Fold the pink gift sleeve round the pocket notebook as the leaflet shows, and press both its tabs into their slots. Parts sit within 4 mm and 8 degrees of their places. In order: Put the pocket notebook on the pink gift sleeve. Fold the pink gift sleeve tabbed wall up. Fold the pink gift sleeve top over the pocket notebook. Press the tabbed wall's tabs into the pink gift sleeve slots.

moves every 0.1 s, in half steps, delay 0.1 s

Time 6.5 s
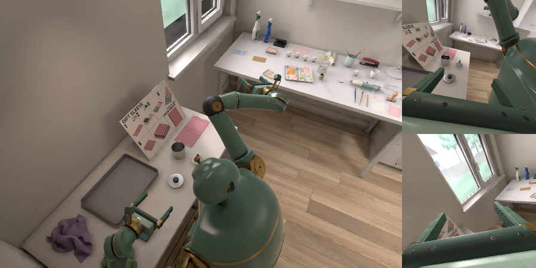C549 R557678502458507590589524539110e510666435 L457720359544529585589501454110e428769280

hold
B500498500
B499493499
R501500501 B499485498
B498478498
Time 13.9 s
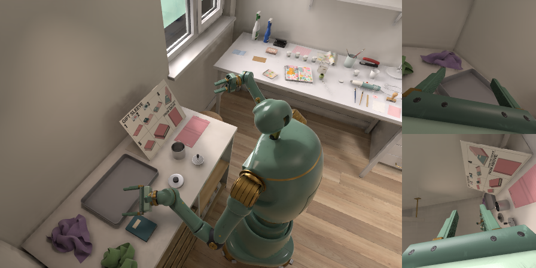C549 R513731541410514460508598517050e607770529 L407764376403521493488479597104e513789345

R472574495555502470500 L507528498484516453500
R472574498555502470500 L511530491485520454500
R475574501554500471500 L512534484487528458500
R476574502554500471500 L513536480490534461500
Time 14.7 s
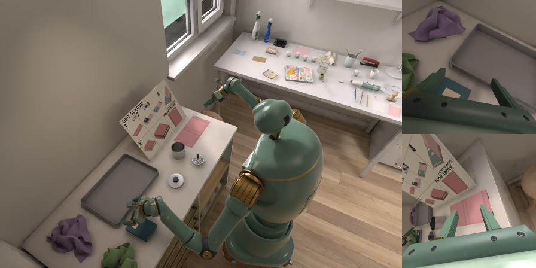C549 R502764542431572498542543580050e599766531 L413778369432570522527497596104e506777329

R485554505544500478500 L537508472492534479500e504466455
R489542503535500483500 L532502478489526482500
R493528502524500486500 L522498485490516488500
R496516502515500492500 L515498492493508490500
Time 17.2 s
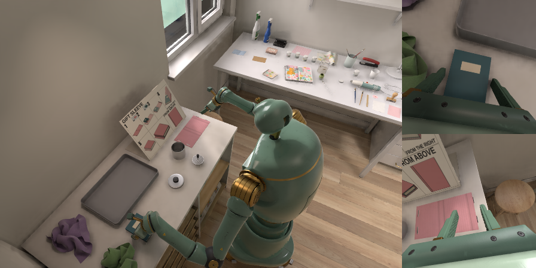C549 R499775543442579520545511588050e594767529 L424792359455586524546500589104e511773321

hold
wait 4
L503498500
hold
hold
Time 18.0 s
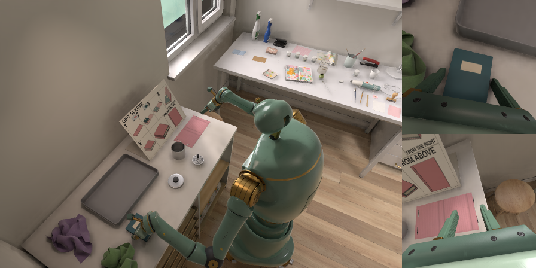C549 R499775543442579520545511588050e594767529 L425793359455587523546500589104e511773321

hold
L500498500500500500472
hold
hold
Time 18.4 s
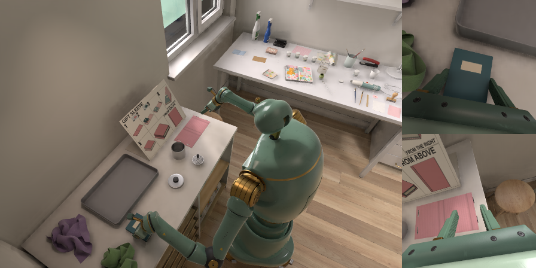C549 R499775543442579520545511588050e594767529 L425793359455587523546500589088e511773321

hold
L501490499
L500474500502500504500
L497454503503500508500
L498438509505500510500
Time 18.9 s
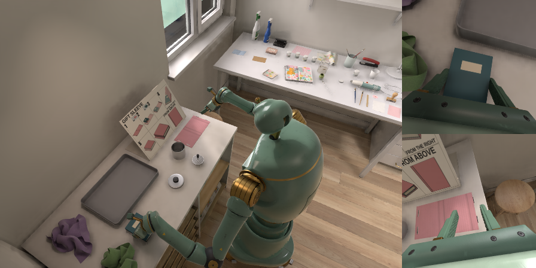C549 R499775543442579520545511588050e594767529 L424791359455586523546500589088e511772320

L493436526506500508500e476482497
L487446556503500506500e459476506
L482458579e444468514
L480464593501502501500
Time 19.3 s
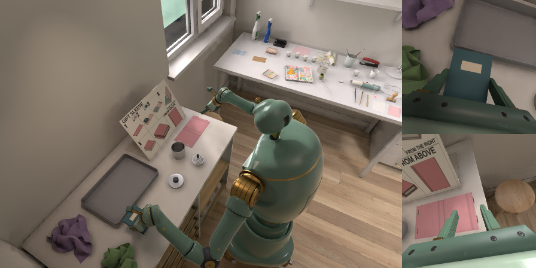C549 R499775543442579520545511588050e594767529 L422778368450583525545500589088e502765320

L481468600
L486470601e437476542
L495472599e443488556
L504474599e450498563
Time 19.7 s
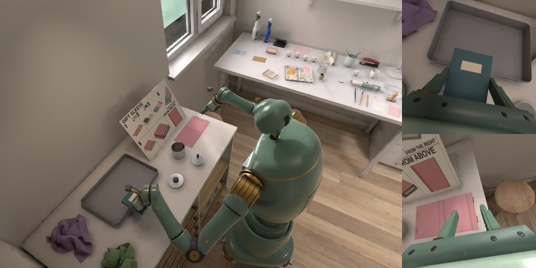C549 R499775543442579520546511588050e594767529 L419771389450582526546500589088e489760329

L514478600501502501500e457502567
L525482600e464506568
L535484598e472506569
L543488595e476506570
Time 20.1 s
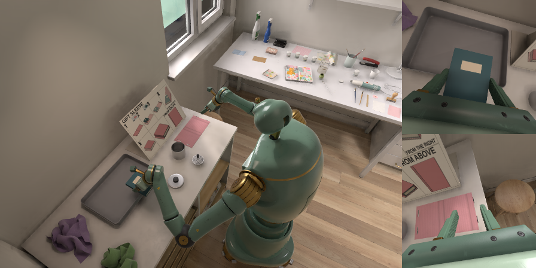C549 R499775543442579520545511588050e594767529 L422767410450582526546500589088e481760344

L549490594e477506572
L550490596e480506577
L550490596e483502580
L552490594e489498583
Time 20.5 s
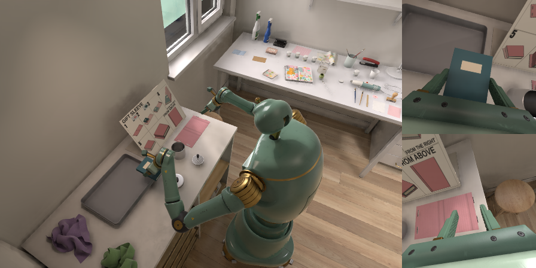C549 R499775543442579520545511588050e594767529 L433766431449582526546500589088e477761361

L553492593e493498584
L555492591e496496586
L555494591e502494586
L557494591e506490588
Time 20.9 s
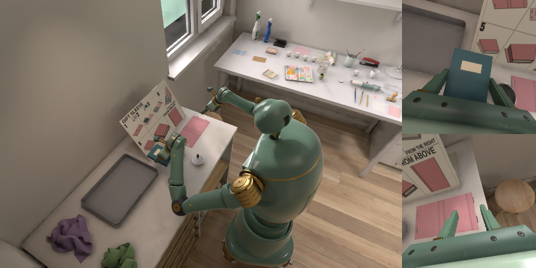C549 R499775543442579520545511588050e594767529 L444765451450582526546500589088e476760380

L559494590500502500500e512488587
L559496590e518488587
L559496590501500499500e523486587
L561498587500500497500e529486584
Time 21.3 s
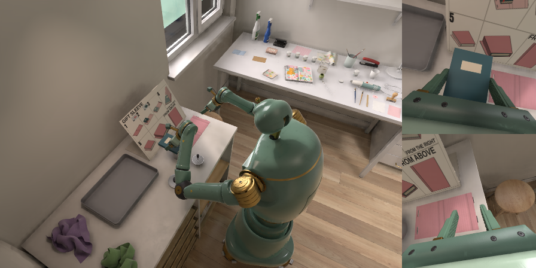C549 R499775543442579520545511588050e594767529 L457764471450583526546500589088e480758398

L563498585
L561496587
L558500584
L555506579500502497500
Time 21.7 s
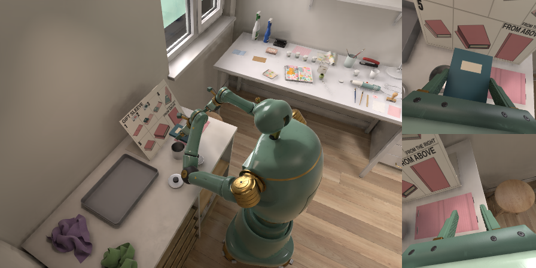C549 R499775543442579520545511588050e594767529 L470764489451583525546500589088e488753415

L546520565
L533540544500500497500
L518560522500500494500
L509576505500502494500
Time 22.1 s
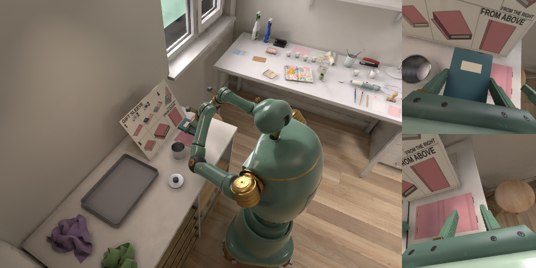C549 R499775543442579520545511588050e594767529 L479771502453585524546500589088e494752423

L501576496500502494500
L500560494498500496500
L500536494
L500514497
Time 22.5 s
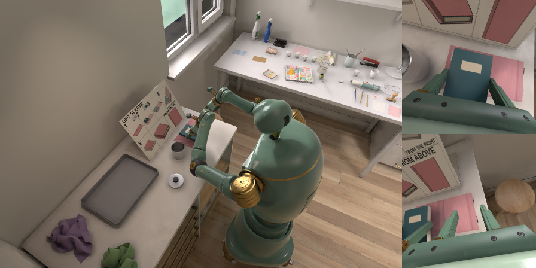C549 R499775543442579520545511588050e594767529 L479785502456586523546500589088e495757420

hold
hold
hold
L493504502
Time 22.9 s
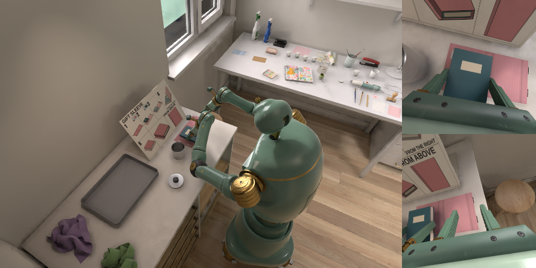C549 R499775543442579520545511588050e594767529 L479786502456587523547500588088e495758420

L483510503
L472518504
L468522506500498500500
L476520505
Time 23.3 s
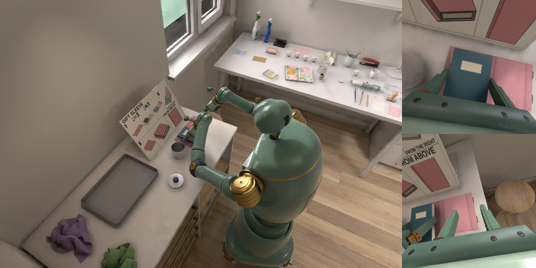C549 R499775543442579520545511588050e594767529 L473790503456587523546500589088e494757420

L489514503
L497510500
L500506497
L501502499
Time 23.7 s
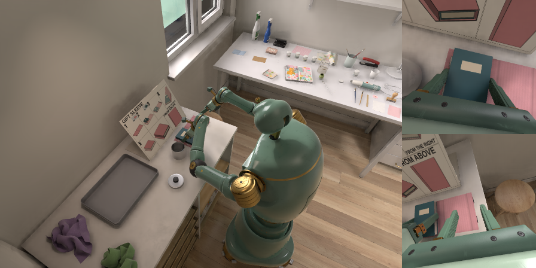C549 R499775543442579520545511588050e594767529 L472793503456587523546500589088e494757419

hold
hold
R501508496500500497500 L500500500500500500514
R501518490500500494500 L500498500500500500512
R501530484500500492500 L500482500
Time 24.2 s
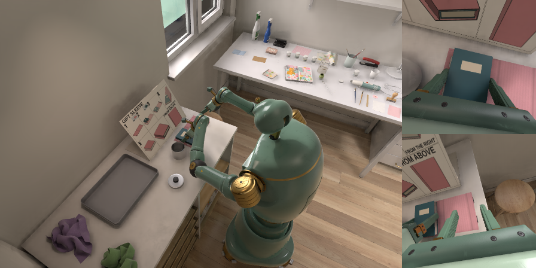C549 R499776542443580520546510588050e594767528 L472793503456587523546500589102e494757419

R501538482498500490500 L501464499
R502540480497500489500 L501466499
R502538480497500489500 L503476497500500503500
R501532484498500490500 L510486493506504511500
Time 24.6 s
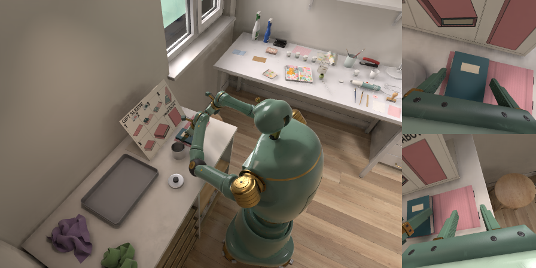C549 R499784539450584519546508588050e592769527 L472787503456587523546500589100e493755420

R500522489500500494500 L518490487511506521500
R500510492500500497500 L523494481514506526500
L523494481517508526500
L523496481515508525500
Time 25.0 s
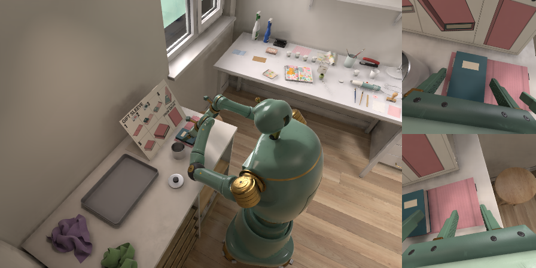C549 R499789537453586518547507588050e592770526 L475785501446578531549500587100e492760415

L523496481514506526500
R501498501 L519496485512506522500
L515498490508504515500
hold
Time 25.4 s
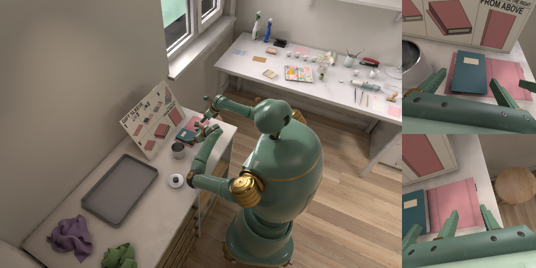C549 R499789537453586518547507588050e592770526 L480784497434562543554500584100e490765407

hold
hold
R490506505e491506492 L500500497500502500460
R481514512 L498500496501502501460
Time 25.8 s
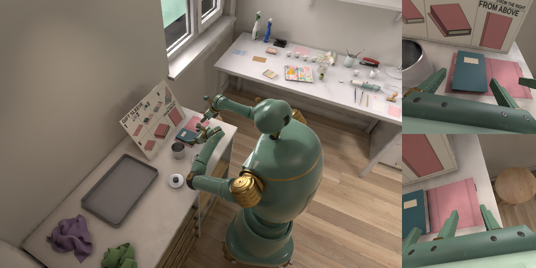C549 R499789537453586518547507588050e591770525 L480785496433561543554500584100e490765407

R475522515 L497502494501500501460
R475522515 L497504494500500500460
R485518510 L498504493500500500460
R494512503 L497504492500500500471
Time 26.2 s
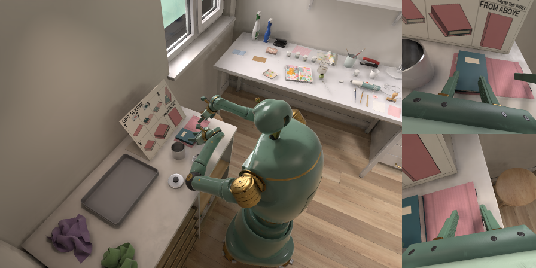C549 R494793540453587518547507588050e587770524 L480785495433560544555500584018e489766406

R501506499 L497504492
R501504499 L498504493
R501506499 L497504494
L497504494
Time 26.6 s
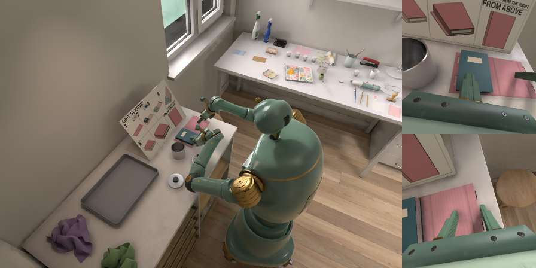C549 R493794541453586518547507588050e588770524 L479786494433560544555500584000e489766404

L497508494
L498510496
L499512499
L500512500
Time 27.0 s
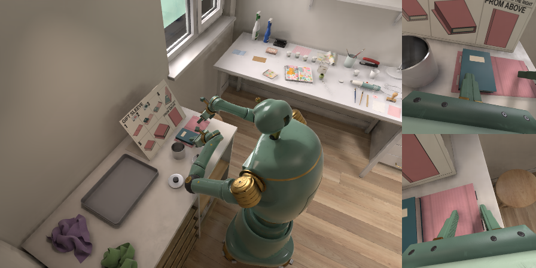C549 R493794541453586519547506588050e588770524 L478788493433560544555500584000e489767403

L500512500
L500516500
hold
hold
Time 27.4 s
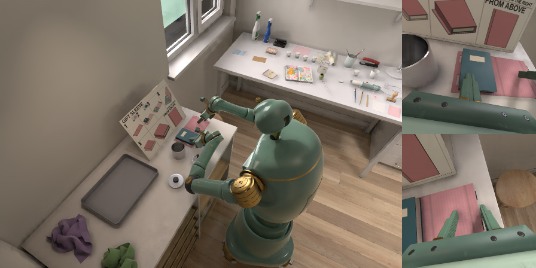C549 R493794541453586519546506588050e588770523 L478788493432559544555500584000e489767403

R498504496 L501518499
R497502492 L501520499
R497502489 L500522500
R495500490 L499524499
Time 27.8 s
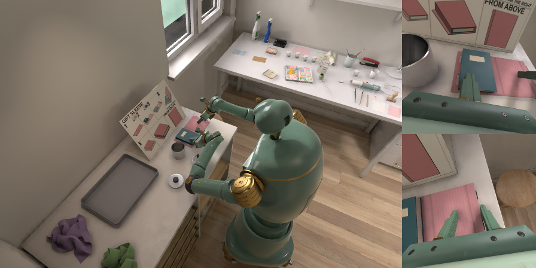C549 R493794540453586519547506588050e587771523 L479788493432558545555500584000e489767403

R495496493
R495488493497498500500
R497474492496498502500
R495464490493500502500
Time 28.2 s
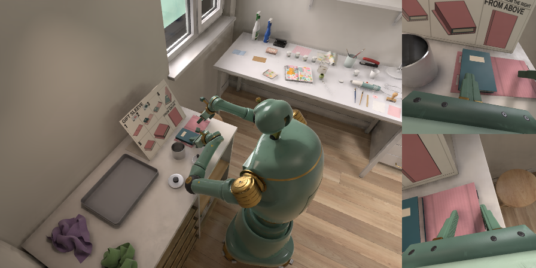C549 R493792539453586518546507588051e587769524 L479788493432558545555500584000e489767403

R491454486492500503500
R488446481490498505500
R485444475489498506500
R483450471489498506500e479488499
